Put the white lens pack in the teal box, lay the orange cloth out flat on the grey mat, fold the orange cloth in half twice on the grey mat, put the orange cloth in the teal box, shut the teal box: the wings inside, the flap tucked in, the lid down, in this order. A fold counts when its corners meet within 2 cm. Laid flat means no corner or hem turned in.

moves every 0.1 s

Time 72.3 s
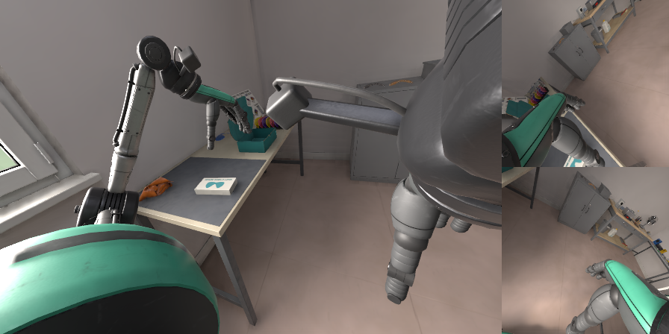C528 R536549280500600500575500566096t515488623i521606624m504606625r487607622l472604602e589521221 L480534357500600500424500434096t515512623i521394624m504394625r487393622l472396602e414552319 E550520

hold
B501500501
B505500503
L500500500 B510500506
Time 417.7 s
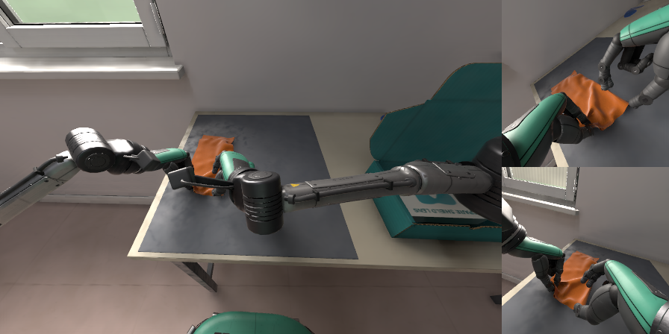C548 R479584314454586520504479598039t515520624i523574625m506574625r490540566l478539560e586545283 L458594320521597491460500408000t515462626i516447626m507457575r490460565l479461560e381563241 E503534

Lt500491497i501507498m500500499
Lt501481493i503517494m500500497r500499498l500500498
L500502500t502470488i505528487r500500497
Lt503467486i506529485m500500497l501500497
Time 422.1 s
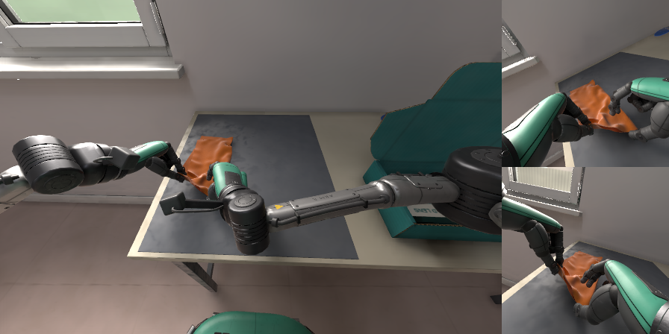C548 R474590313454584527503472596039t515520624i523574625m506574625r490540566l478539560e581550284 L455583318533594509485514402000t515461626i517447626m507455562r490457556l478458551e377557230 E503534

R496505498502500500500
R498504499e496499501 L500499499500500499500
R499503499501500500500 L500499499
R499501499
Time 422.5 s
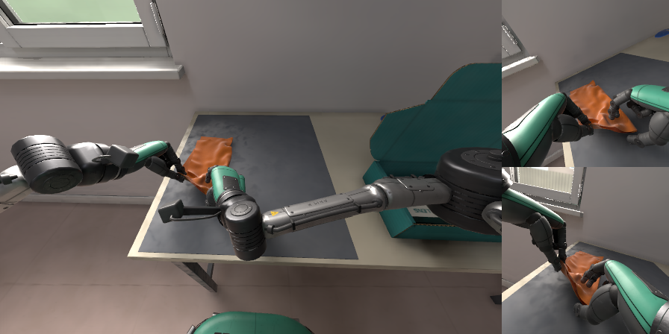C548 R473592312454584528503470595039t515520624i523574625m506574625r490540566l478539560e579551285 L456582318534594508486514402000t515461626i517447626m507455562r490457556l478458551e377558230 E503534

L500499500
hold
hold
R499500500
R497500501501500500500
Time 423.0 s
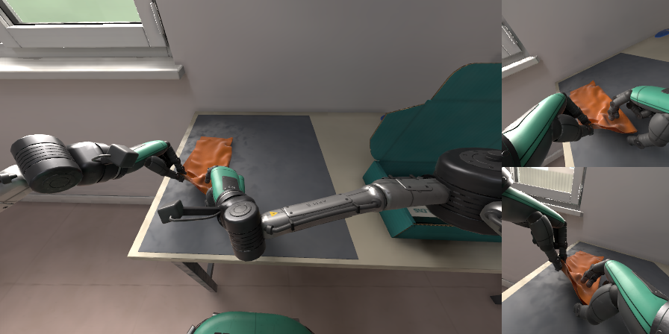C548 R473592312454584529503470595039t515520624i523574625m506574625r490540566l478539560e579551285 L455582318534594508486514402000t515461626i517447626m507455562r490457556l478458551e377558230 E503534

R495500502
R495500502501499501500
R494500503501499502500 L500500500500500499500
R493500504501500502500
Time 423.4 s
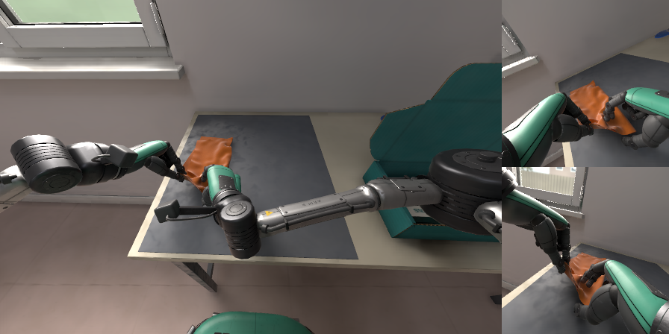C548 R470592314452583529503468595039t515520624i523574625m506574625r490540566l478539560e577552285 L456582318535593508486514402000t515461626i517447626m507455562r490457556l478458551e377558230 E503534

R493500504501500501500
R494500505502499501500
R496500506502499502500t500499500
R497500505 L500499500500500499500
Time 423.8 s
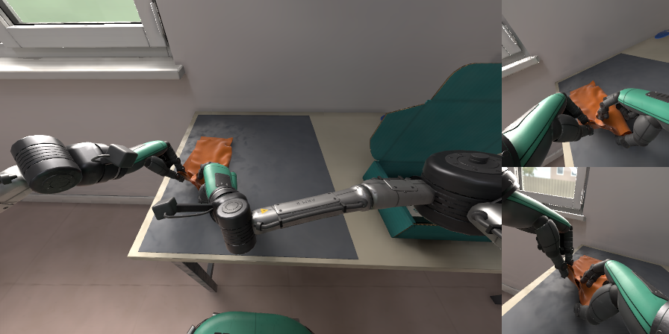C548 R467592316450581530503466594039t515520624i523574625m506574625r490540566l478539560e576553285 L456582318535593508486514402000t515461626i517447626m507455562r490457556l478458551e377558229 E503534

R499500507501500501500 L501499500
R499500509
R499501510t499500500e499497501
R500501510 L500500500500500499500
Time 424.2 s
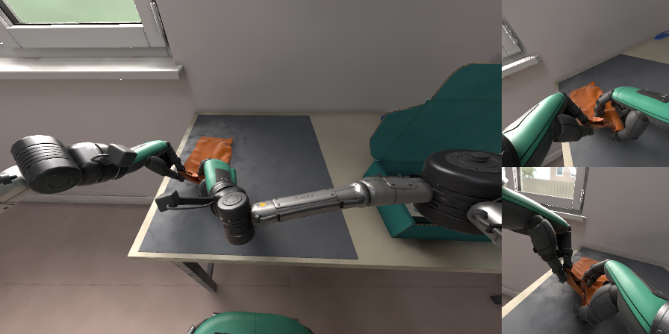C548 R467592320449580531503466594040t516519624i523574625m506574625r490540566l478539560e575552285 L456582318536593508486514402000t515461626i517447626m507455562r490457556l478458551e377558229 E503534

R500501510
R500501509
R500501507 L500500500
R500502504t498501499
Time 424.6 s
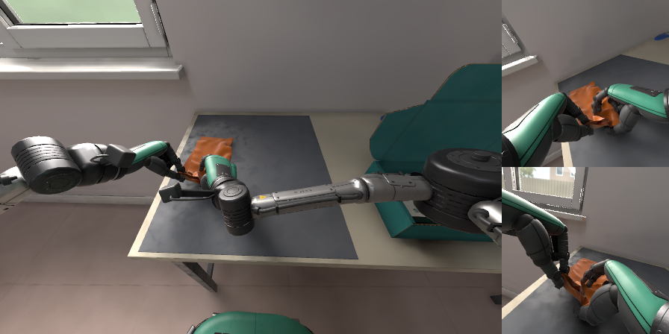C548 R467592323449581531503466594040t516519624i523574625m506574625r490540566l478539560e575552285 L456582318537593508486514402000t515461626i517447626m507455562r490457556l478458551e377559229 E503534

R503502502 L500500500499500499500
R506501501t497502500
R509501500t498503500i500499500m500499500 L500500501
R510500500t499506500i500497500m500497500r500500498l501500498
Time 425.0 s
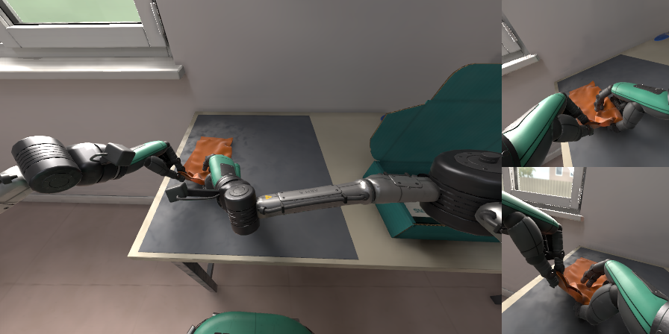C548 R470592323449580531503466594036t516522624i523573625m506573625r490540566l478539560e578552285 L456583318538592507486513402000t515461626i517447626m507455562r490457556l478458551e377559229 E503534

R509500499500501499500t499498500i501500500m500500501r500499500l501500500e507495499 L500500500
R508499498500501498500i500501500m500501500r500500501 L500500500500500499500
R507498497500501498500t499494501r500500501
R506499496500501497500
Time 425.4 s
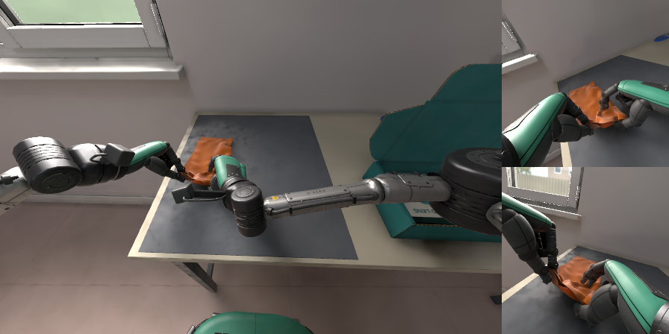C548 R473592322452582532504466594038t516521624i523574625m506574625r490540566l479539559e580551284 L456583318539592507487514402000t515461626i517447626m507455562r490457556l478458551e377559229 E503534

R506500496500501497500
R505500496500501497500t499497500
R504500497t498497500
R502500498500500499500 L500500499500500499500
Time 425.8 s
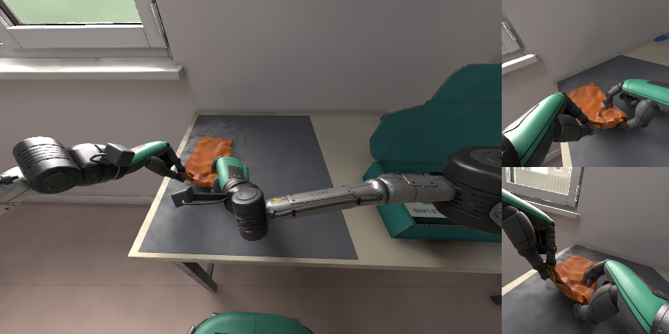C548 R475592321455583532504466594039t516520624i523574625m506574625r490540566l479539559e581550284 L456583318539592507487514402000t515461626i517447626m507455562r490457556l478458551e377559229 E503534

R501500499
Rt497497500
hold
hold
hold
hold
hold
Rt497498500
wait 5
Rt497498500
hold
hold
Rt496498500
hold
hold
hold
R501500500
hold
hold
hold
hold
Rt498497500
hold
hold
hold
hold
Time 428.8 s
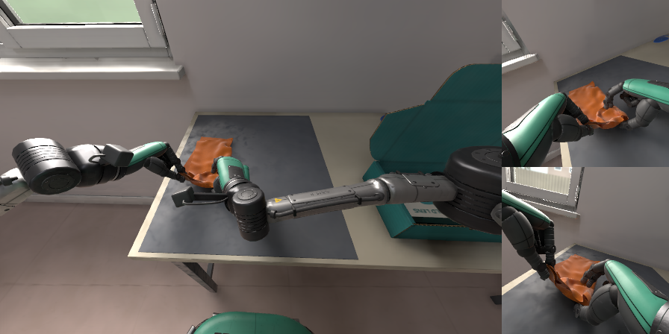C548 R476592321455583532503466594039t515520625i523574625m506574625r490540566l479539559e581550284 L456583318539592507487514402000t515461626i517447626m507455562r490457556l478458551e377560228 E503534

Rt498498501
hold
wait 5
R500500500501498499500t499498499
R499500500502496499500
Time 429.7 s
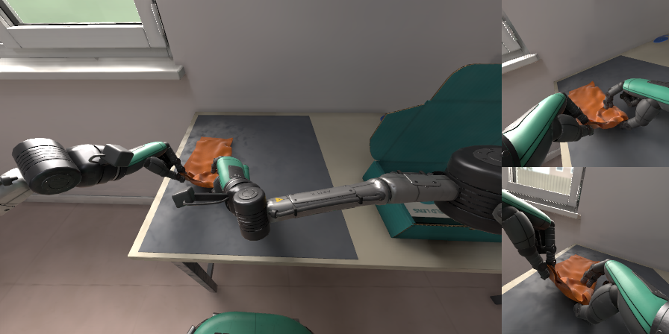C548 R476592321455584532501465594039t515520625i523574625m506574625r490540566l479539559e581550284 L456583318539592507487514402000t515461626i517447626m507455562r490457556l478458551e377560228 E503534

R499498501504494498500
R500497501506493498500t499498500
R500497501506491497500t500499500e507491499
R499497501506489496500t501501500
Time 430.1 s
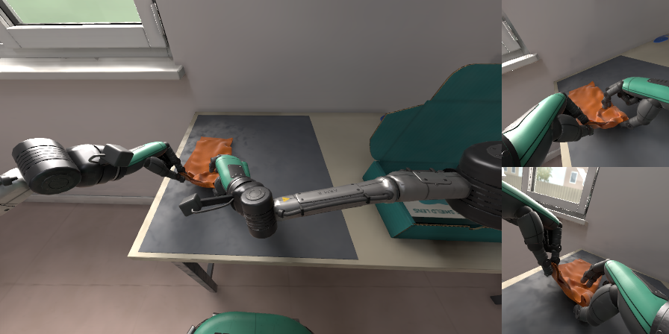C548 R475591321455583533489458590041t514518624i523574625m506574625r490540566l479539559e584547284 L456583318539592507487514402000t515461626i517447626m507455562r490457556l478458551e377560228 E503534

R499497501506488495500t501502500
R500497501504488495500
R500497501503489495500
R499498501503491496500
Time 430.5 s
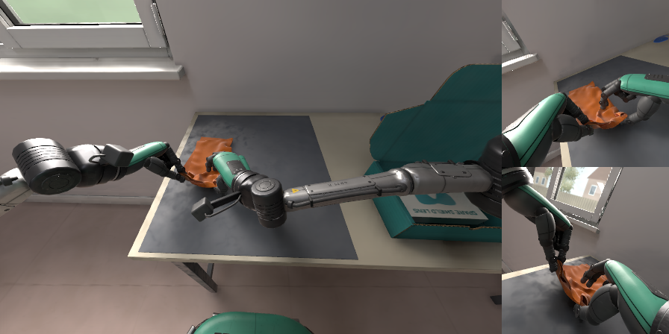C548 R475590322456584531470454584039t515520624i523574625m506574625r490540566l479539559e587543283 L456583318539592507487514402000t515461626i517447626m507455562r490457556l478458551e377560228 E503534

R499499500502493497500
R499499499501495497500e501491501
R500499499
hold
